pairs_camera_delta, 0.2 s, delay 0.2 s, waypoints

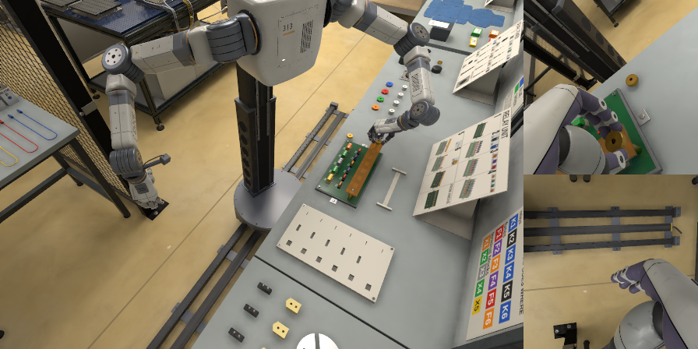R -386 45 1014, -19 -7 98, 22 97 12, 96, tips 15 -12 123, 21 106 124, 4 106 125, -13 107 122, -28 104 102. L 481 -139 1166, 1 64 77, 83 42 -36, 18, tips 17 -29 124, 24 -62 125, 7 -62 125, -10 -43 56, -22 -42 51. Base. Camera 910, -2 -63 -78

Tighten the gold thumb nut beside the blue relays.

R: position x=-1 y=+0 z=+0 rotation rx=+0.0 ry=+0.1 rz=+0.0 thumb thumb_x=+0 thumb_y=+0 thumb_z=+0 | L: position x=-1 y=+1 z=+1 rotation rx=+1.1 ry=+29.8 rz=+35.6 grip=-15 thumb thumb_x=+0 thumb_y=-16 thumb_z=-4 index index_x=-1 index_y=+9 index_z=-2 middle middle_x=+0 middle_y=+6 middle_z=-2 ring ring_x=+0 ring_y=+0 ring_z=+0 little little_x=+0 little_y=+0 little_z=+0 | base forward=+0 left=+0 turn_left=+0.0
